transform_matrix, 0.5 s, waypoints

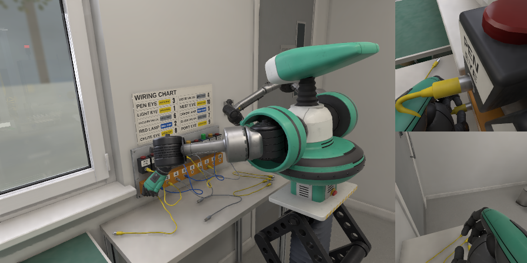R 449 -198 281, 44 -30 -85, -57 -82 0, 10, tips 17 29 106, 17 65 108, 6 43 74, -10 40 66, -21 39 59. L 580 322 88, 44 -20 -87, 9 -96 27, 0, tips 17 -37 106, 18 -59 108, 7 -45 63, -10 -43 56, -22 -42 51. Base. Camera -372 810 666, 74 -61 -27, -65 -76 -5
right matrix: 0.697 -0.566 0.440 0.449 -0.480 -0.824 -0.300 -0.198 0.532 -0.002 -0.847 0.281; gripper: 0.010; thumb: 0.017 0.029 0.106; index: 0.017 0.065 0.108; middle: 0.006 0.043 0.074; ring: -0.010 0.040 0.066; little: -0.021 0.039 0.059
left matrix: 0.893 0.094 0.440 0.580 0.201 -0.958 -0.203 0.322 0.402 0.270 -0.875 0.088; gripper: 0.000; thumb: 0.017 -0.037 0.106; index: 0.018 -0.059 0.108; middle: 0.007 -0.045 0.063; ring: -0.010 -0.043 0.056; little: -0.022 -0.042 0.051
base: 0.000 0.000 0.000

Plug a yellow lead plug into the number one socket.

right matrix: 0.697 -0.566 0.441 0.448 -0.480 -0.824 -0.300 -0.197 0.533 -0.003 -0.846 0.282; gripper: 0.011; thumb: 0.017 0.029 0.107; index: 0.017 0.066 0.108; middle: 0.006 0.044 0.074; little: -0.021 0.040 0.059
left matrix: 0.893 0.094 0.440 0.580 0.202 -0.958 -0.204 0.321 0.402 0.271 -0.875 0.089; thumb: 0.021 -0.059 0.091; index: 0.023 -0.038 0.094
